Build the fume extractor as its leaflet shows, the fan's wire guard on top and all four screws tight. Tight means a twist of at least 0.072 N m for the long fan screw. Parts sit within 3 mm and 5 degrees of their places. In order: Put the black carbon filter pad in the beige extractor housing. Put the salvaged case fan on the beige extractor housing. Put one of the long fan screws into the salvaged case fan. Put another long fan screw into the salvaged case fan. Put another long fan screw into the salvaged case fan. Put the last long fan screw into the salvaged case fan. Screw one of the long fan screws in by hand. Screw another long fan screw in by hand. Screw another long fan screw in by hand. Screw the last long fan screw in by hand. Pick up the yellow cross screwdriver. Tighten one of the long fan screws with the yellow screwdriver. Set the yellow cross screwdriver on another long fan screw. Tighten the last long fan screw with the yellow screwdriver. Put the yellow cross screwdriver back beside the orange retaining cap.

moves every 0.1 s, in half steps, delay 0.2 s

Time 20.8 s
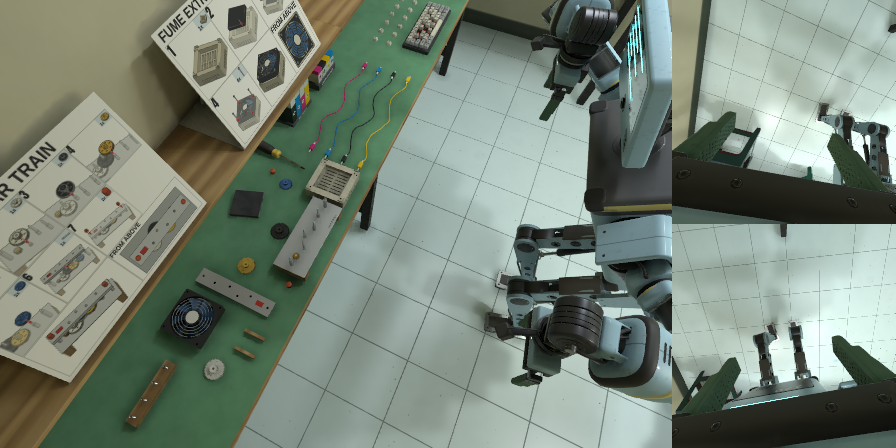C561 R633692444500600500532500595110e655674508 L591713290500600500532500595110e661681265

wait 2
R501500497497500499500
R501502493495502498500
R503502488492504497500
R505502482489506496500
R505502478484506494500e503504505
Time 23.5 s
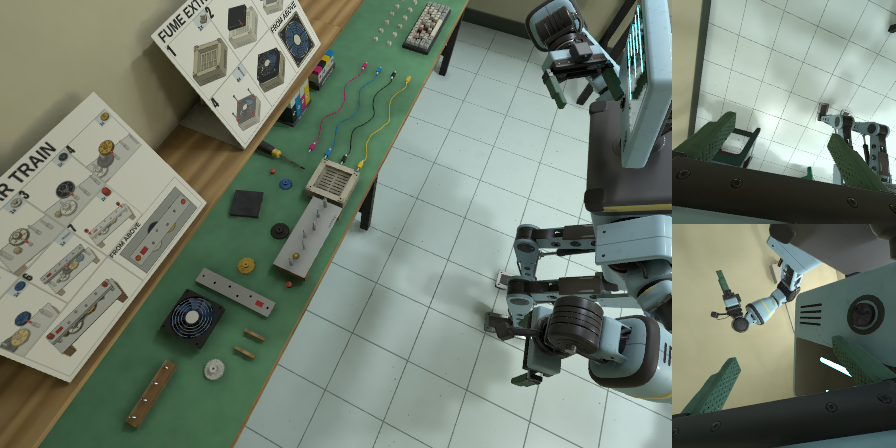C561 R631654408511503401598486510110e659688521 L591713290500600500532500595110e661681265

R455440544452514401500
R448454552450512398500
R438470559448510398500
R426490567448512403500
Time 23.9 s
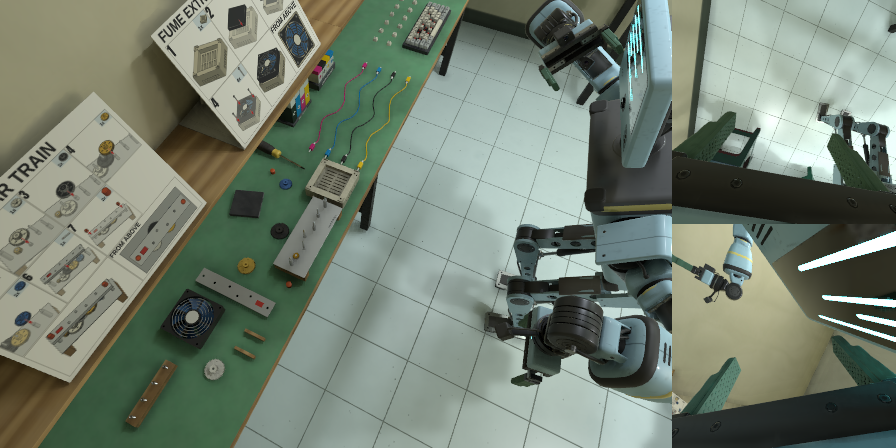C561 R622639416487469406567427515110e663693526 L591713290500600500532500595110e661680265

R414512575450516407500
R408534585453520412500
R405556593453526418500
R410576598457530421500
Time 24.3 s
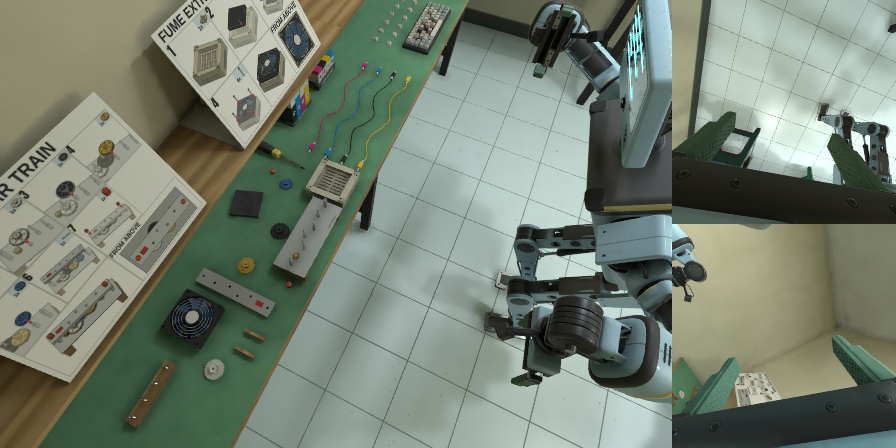C561 R605639431450458424508411544110e669697530 L591713290500600500532500595110e661681265

R416594601460534424500
R429608601467536427500
R448618599469536428500e525518515
R464626595470536430500
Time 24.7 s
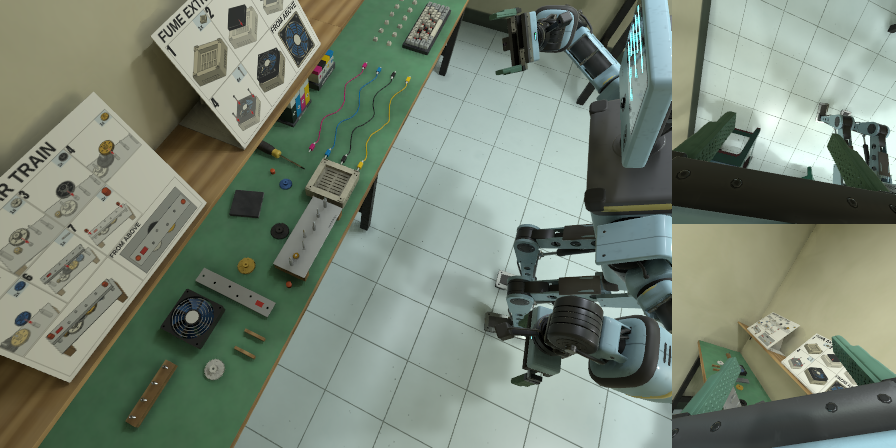C561 R587656452416478450475435572110e675702535 L591713290500600500532500595110e661681265

R481632589474536433500
R500632582476534436500
R516628574479532439500
R529622568482532440500
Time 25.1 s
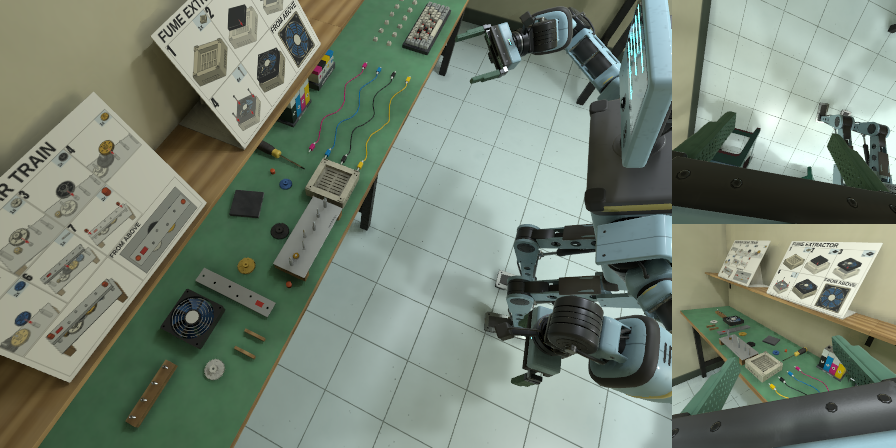C561 R580680470404511473470463588110e680706537 L591713290500600500532500595110e661680265

R541614560484532443500
R548604552487530446500
R554596547489526450500e516516506
R559586543491524453500
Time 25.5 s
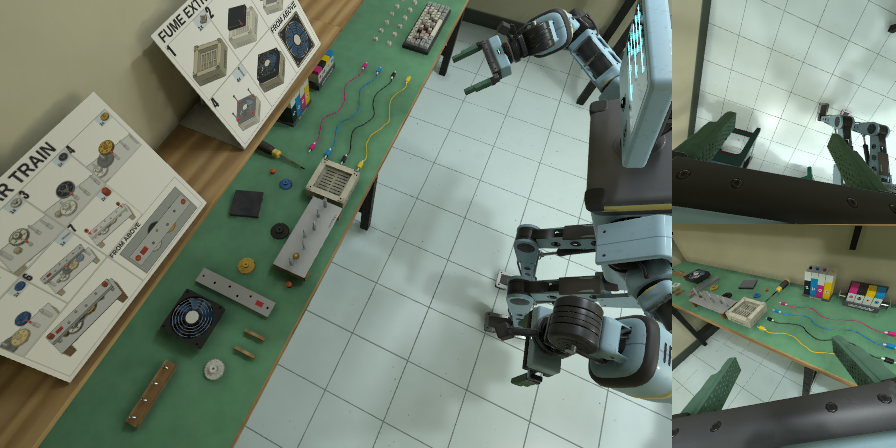C561 R588709486416553492484490598110e686708540 L591713290500600500532500595110e661680265

R560576537492522457500
R560562531494520461500
R559554525496518464500
R554546520498516468500
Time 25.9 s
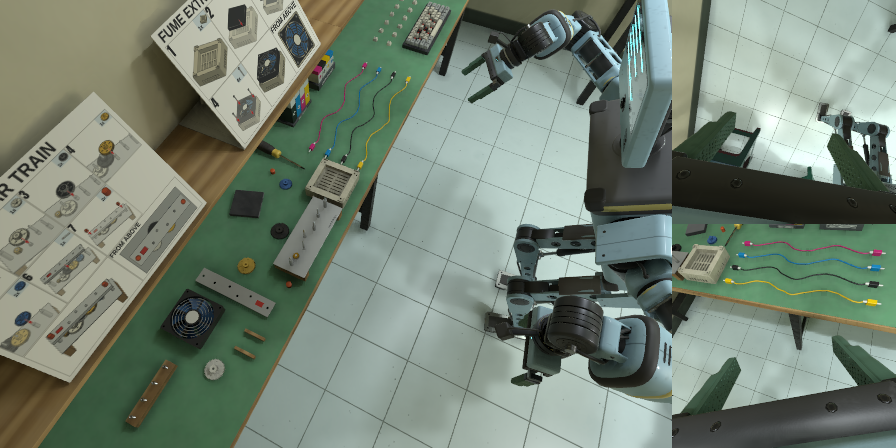C561 R600727495437578500500500600110e690711541 L591713290500600500532500595110e661681265

R548538517498514472500
R541530516499510476500
R535522512499508480500
R529516508499508485500
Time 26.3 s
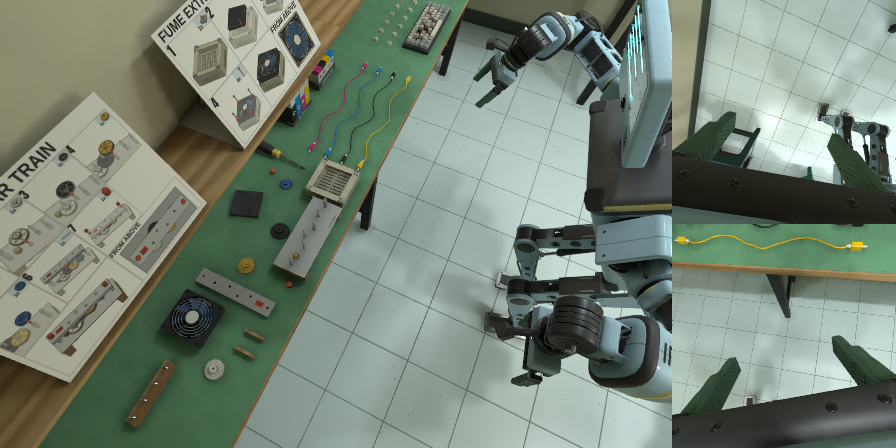C561 R611736499456590504512501599110e693711542 L591713290500600500532500595110e661681265

R521512506499506489500
R512508503499502494500
hold
R501500502
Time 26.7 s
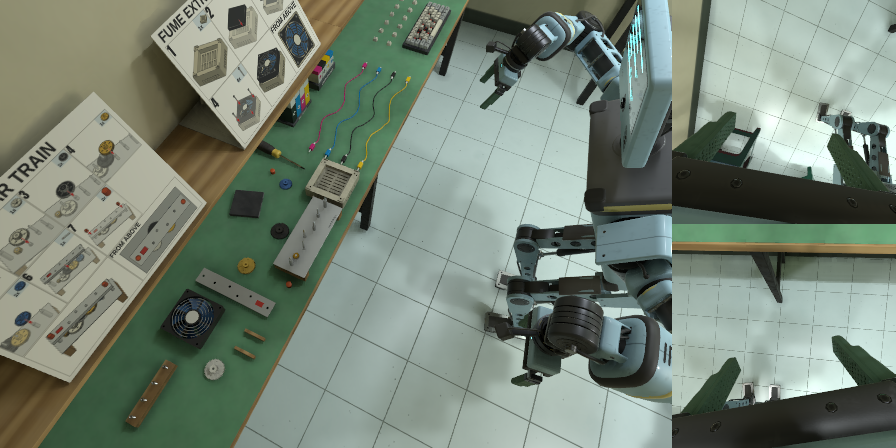C561 R617740501465594506516500599110e695712542 L591713290500600500532500595110e661681265

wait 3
L500502500
L496508502503504501500
L493518504506508499500
L489528505511510499500e486532489
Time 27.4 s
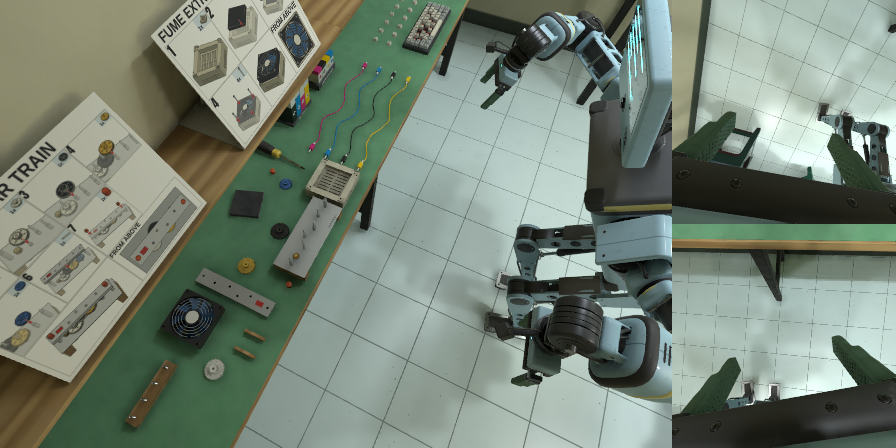C561 R617740501466594506516500599110e695712542 L591713290500600500532500595110e661681265

L484536512515514499500e482544486
L478546519518520500500e476550487
L474552528521526501500e468558489
L468556540522532500500e458564492
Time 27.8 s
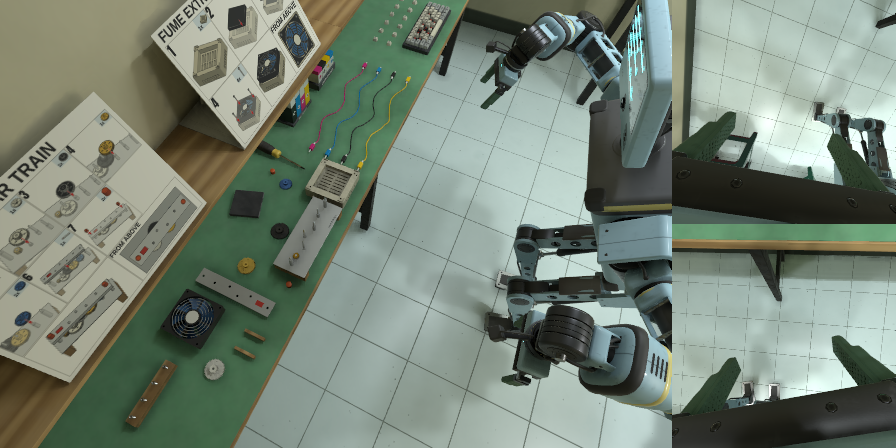C561 R617740501466594505516500599110e695712542 L589719291500600508540493592110e658687263

L464560553523536502500e445570498
L460560569522540505500e440566505
L458554583523544506500e432564511
L458548596521548507500
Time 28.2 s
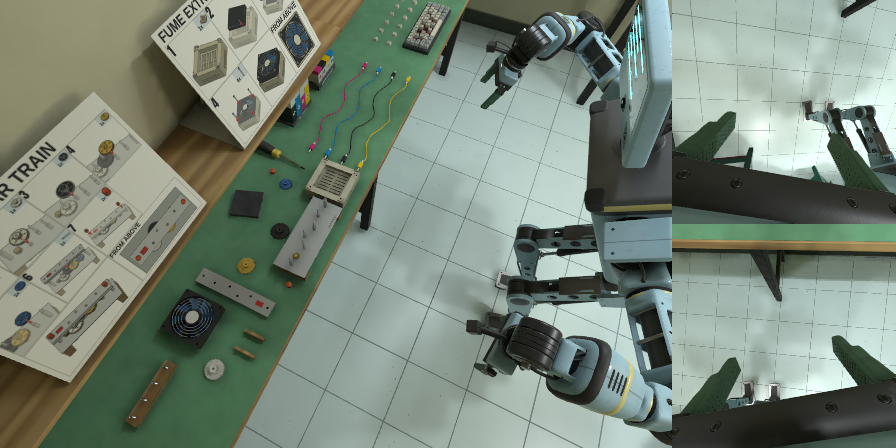C561 R617740501466594506516500599110e695712542 L582731300504597523559479578110e649700261

L458540610518552509500
L462534619514556511500e413540540
Re496506500 L468524622513556514500e415522550
L474512624510556515500e416510556
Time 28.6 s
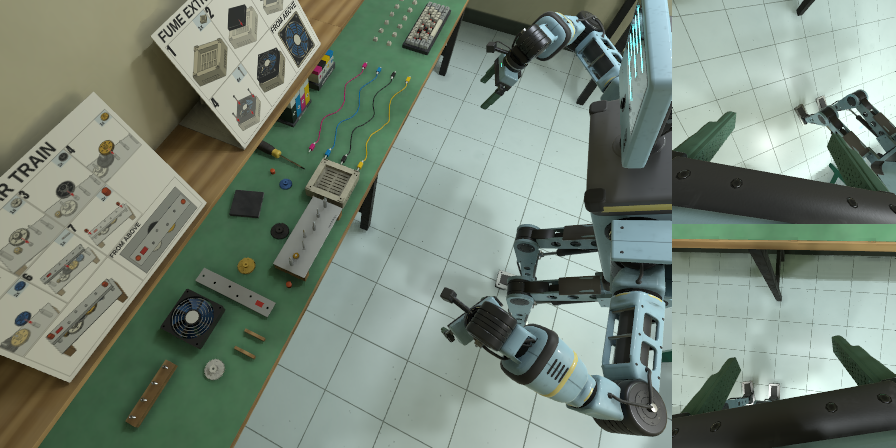C561 R617740501466594506516500599110e695712542 L573741320510593536583473548110e633713266

L480506623506556517500e419500562
L486500618504554518500e428488562
L492498606502550517500e437482562
L496494596497546517500e442476564
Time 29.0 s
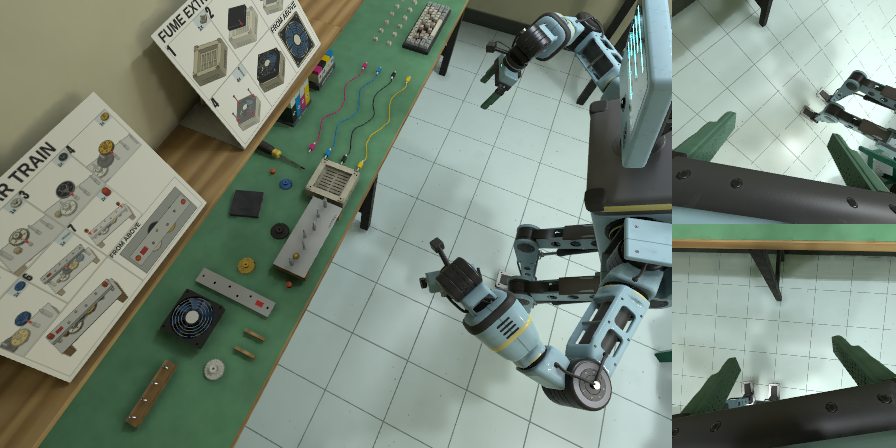C561 R617740501466594506516500599110e695713542 L568745347516592537598480507110e615716278

L499492585495542518500e453468559
L502492572496536515500e463472552
L504492558495532513500e471470545
L504496545495526512500e478472537
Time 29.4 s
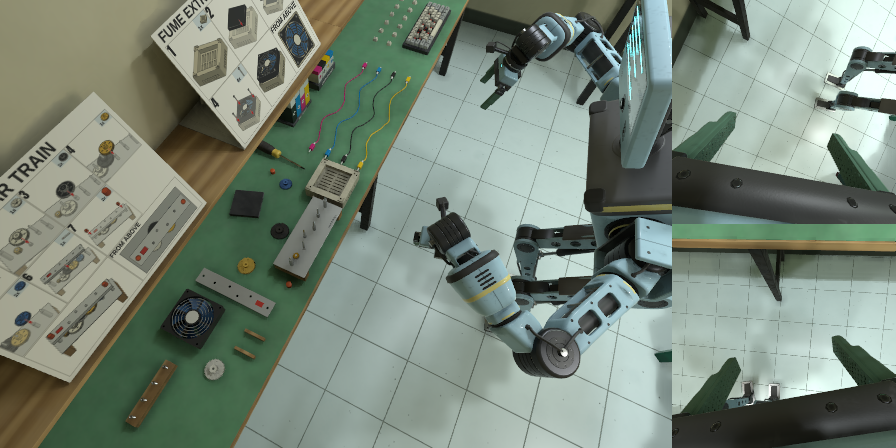C561 R617740501466594506516500599110e695713542 L566744368516594530596492472110e602711291

L501494535495518509500e484478530
L502496521498512505500e491488518
L501498511e495494509
L499500503501502502500
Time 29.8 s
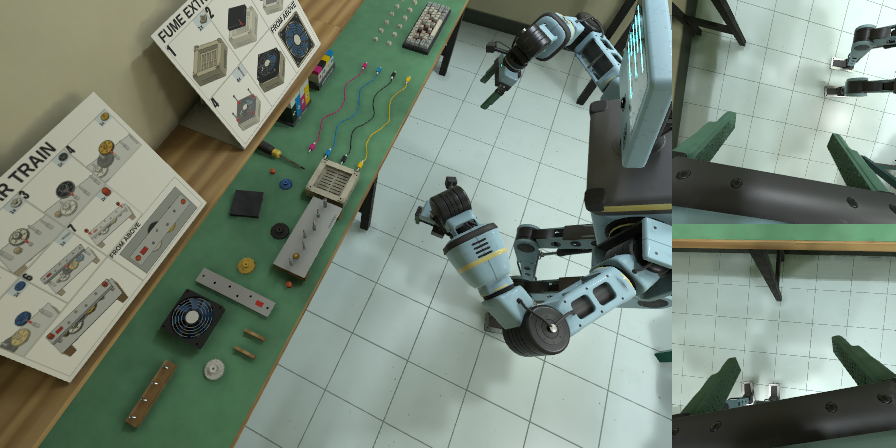C561 R617740501466594506516500599110e695713542 L567743378513596523589499454110e597705300

L500500500
hold
hold
hold
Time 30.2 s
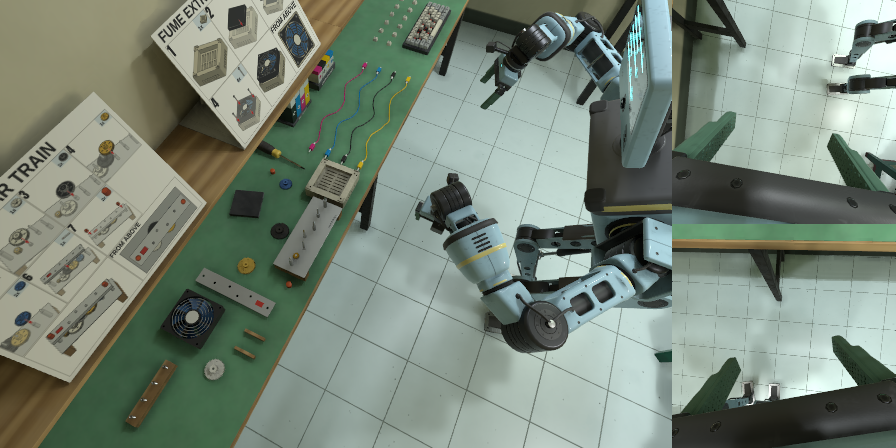C561 R617740501466594506516500599110e695713542 L567742380512597523587500452110e597704301

B502502500
B505505500
B507508501
B510511501
B513513501
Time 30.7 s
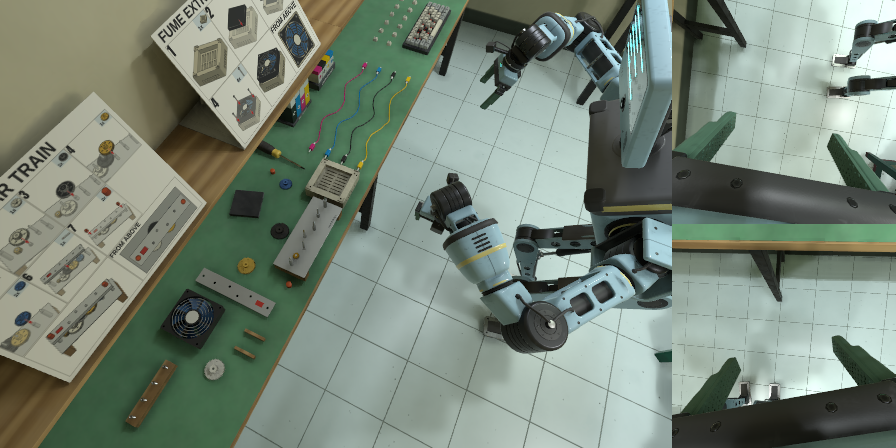C561 R616740501466594505516500599110e694713542 L566742379512597523587500452110e596704300

B515516501
B517518501
B520521501
B522523501
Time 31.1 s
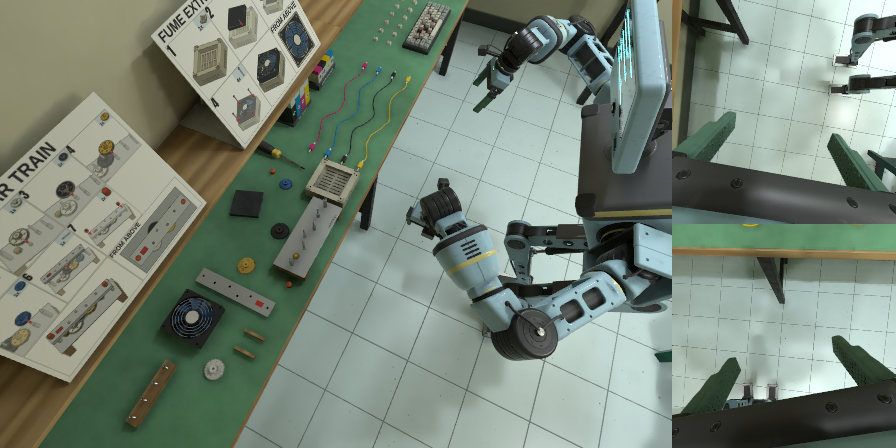C561 R611740498466594505516500599110e687713538 L561742376512597523588500452110e590704296

B524526502
B526528502
B529530502
B530531502
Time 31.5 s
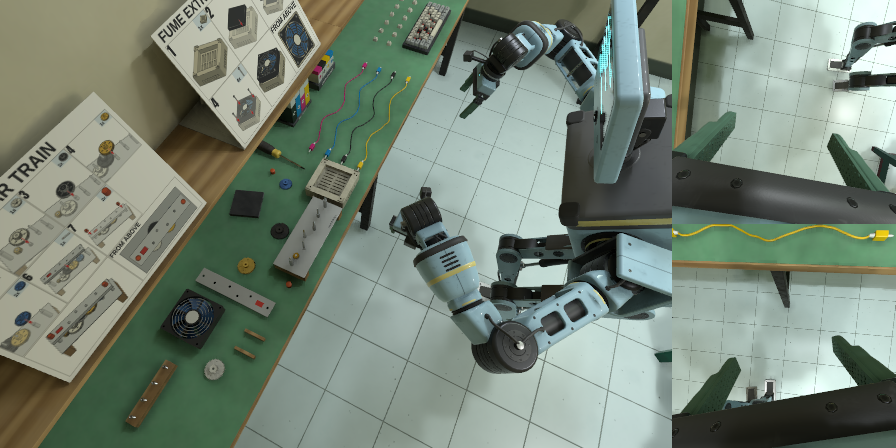C561 R597740490466594505516500599110e674713532 L548742368512597523588500452110e578704289

B532533502
B533535502
B534536502
B535538502
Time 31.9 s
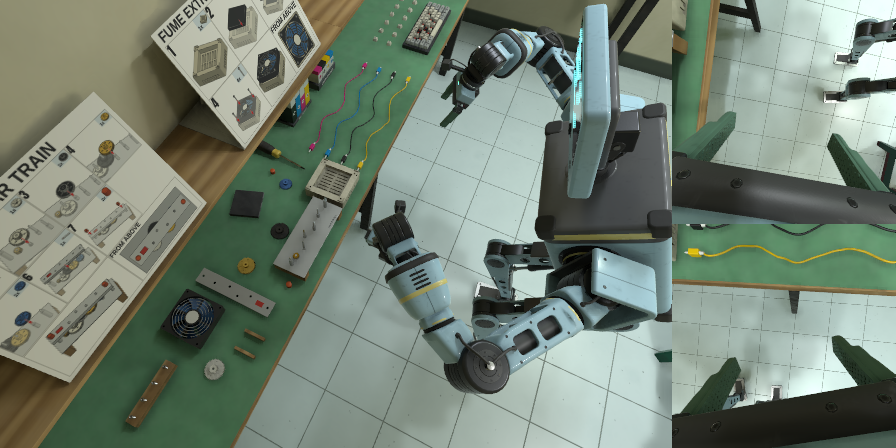C561 R580740481466594505515500599110e657713523 L531742359512597523588500453110e562704280

B537539503
B538539503
B538540503
B538540502
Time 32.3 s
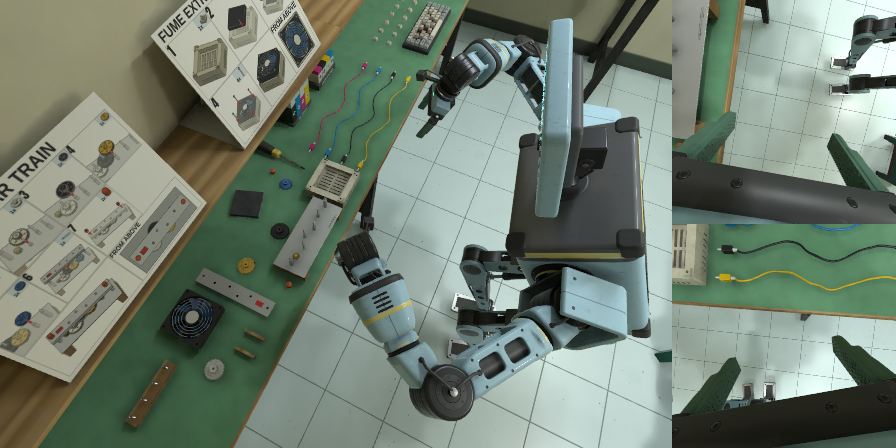C561 R560740470466594505514500599110e636713512 L512742347512597523588500453110e543704269

B538541502
B538541502
B538540503
B538540503
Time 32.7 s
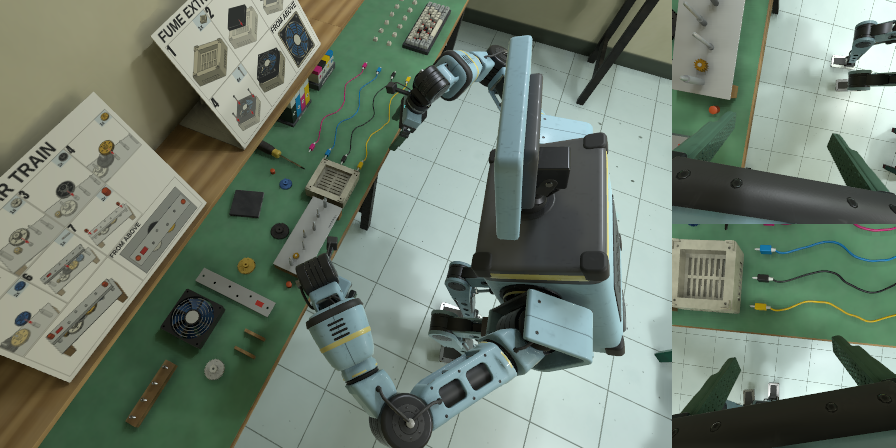C561 R541740459466594505514500599110e614713501 L494742336512597523589500454110e523704257

B538539503
B537539502
B536538502
B534537502
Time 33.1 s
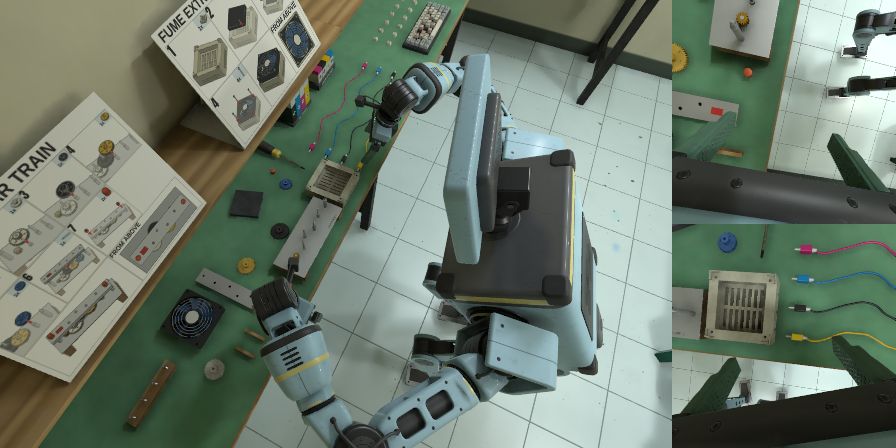C561 R516740445466594504513500599110e592713489 L471742322512597523589500455110e503704244

B533535503
B532533502
B531532502
B529530502
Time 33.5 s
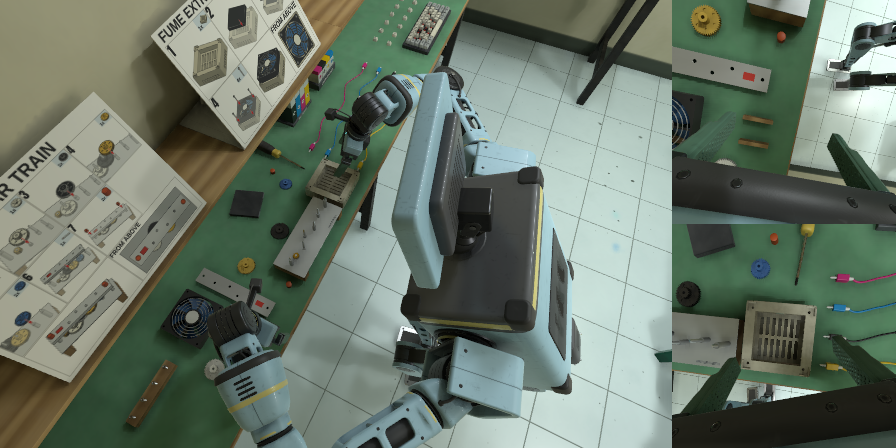C561 R497740434466594504512500599110e573713478 L452742310511597524590500455110e485704232

B526528502
B524526502
B523524501
B521522501
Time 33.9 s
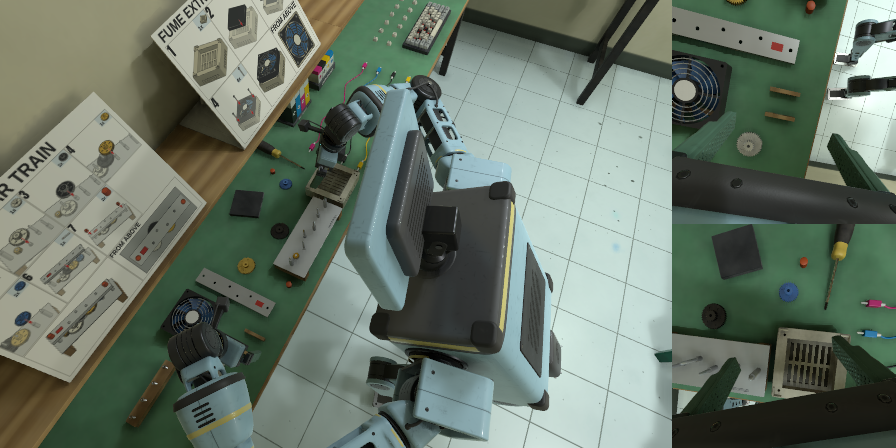C561 R480740424466594504511500599110e556713469 L436742300511597524590500456110e470704223

B518519501
B515516501
B513514501
B511511501
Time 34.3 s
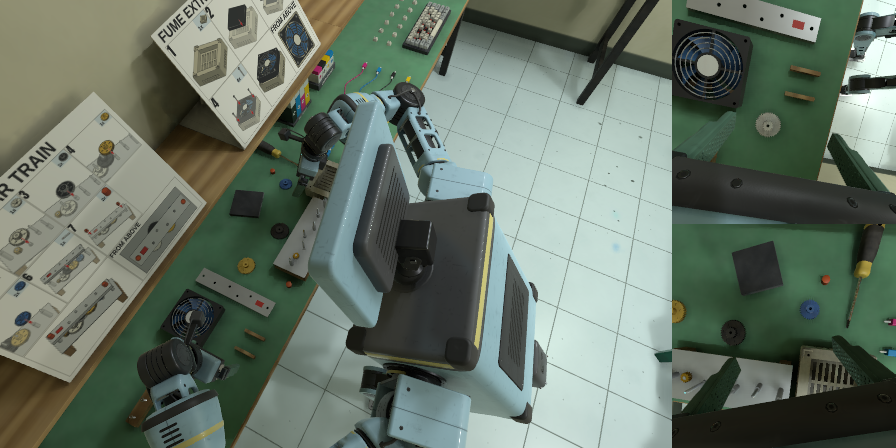C561 R469740417466594504511500599110e544713462 L425742293511596524590500456110e459704216

B508508501
B505505500
B502503500
hold
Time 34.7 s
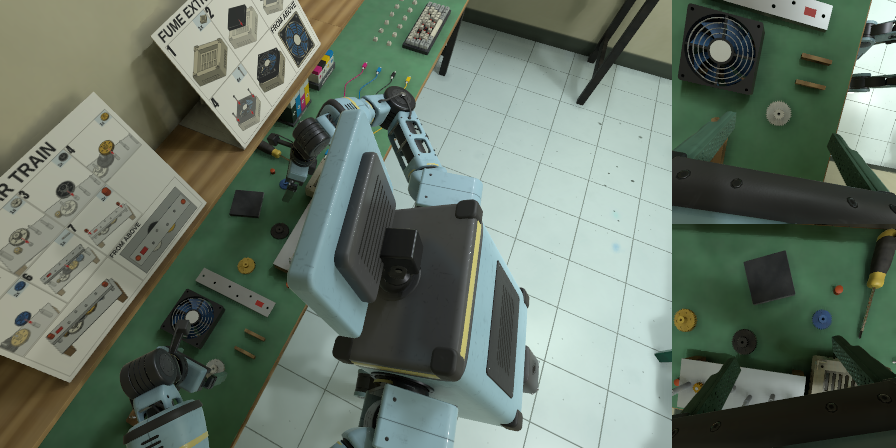C561 R462740413466594504511500599110e538713458 L419742289511596524590500457110e453704212

hold
hold
R494512501
R487526500
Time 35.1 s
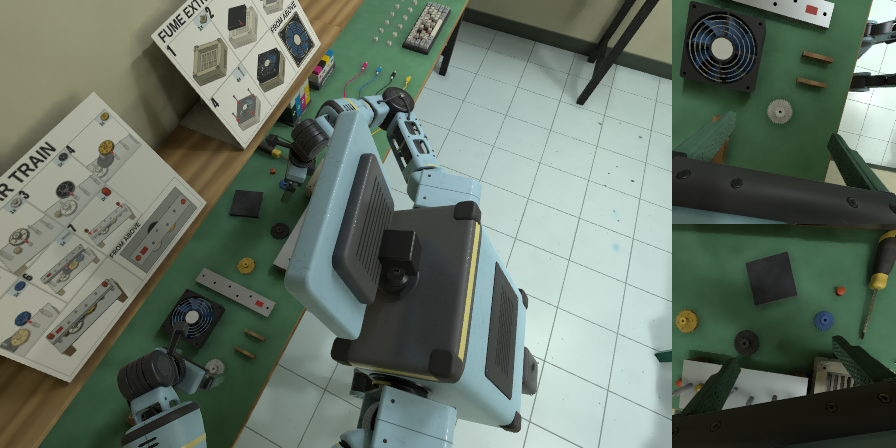C561 R462740413465594504511500599110e537713458 L419742288511597524590500457110e453704211

R481542498
R477550498
R474556497
R472556498
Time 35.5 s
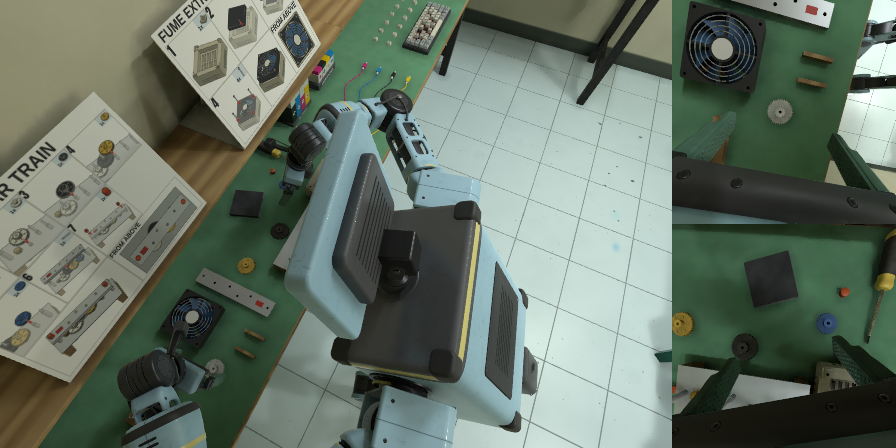C561 R460745413466594504511500599110e536715458 L419742288511597524590500457110e453704211

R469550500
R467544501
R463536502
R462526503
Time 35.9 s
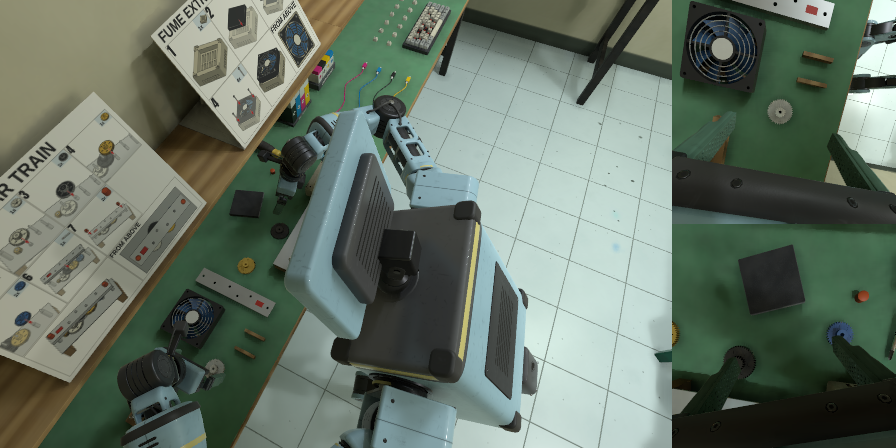C561 R454755412466594504511500599110e533719456 L419742288511597524590500457110e453704211

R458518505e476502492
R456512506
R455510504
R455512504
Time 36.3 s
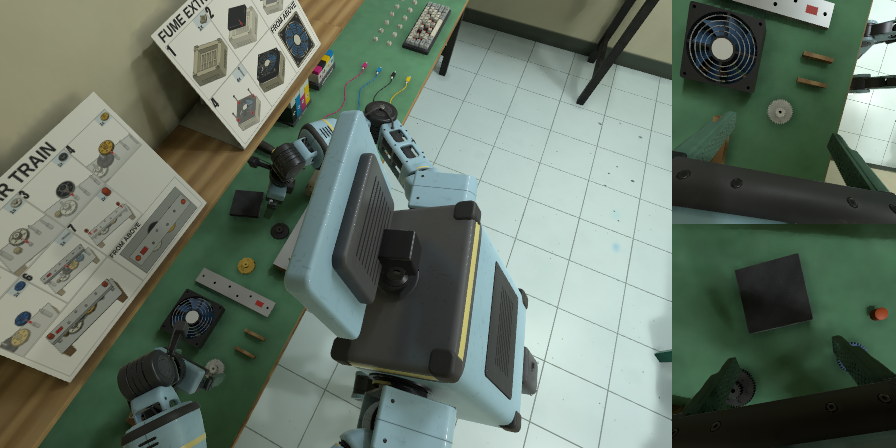C561 R445763413466594504511500599110e527722454 L419742288511597524590500457110e453705211

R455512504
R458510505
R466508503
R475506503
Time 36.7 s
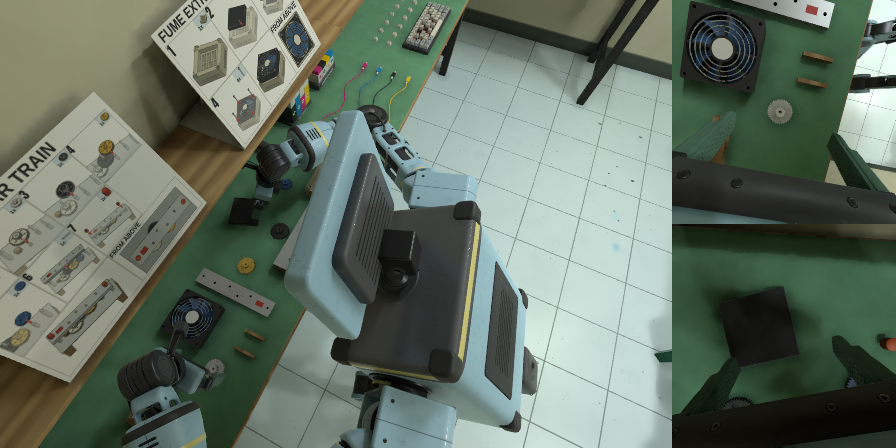C561 R435765414466594503511500599110e520723451 L419742288511597524590500457110e453705211

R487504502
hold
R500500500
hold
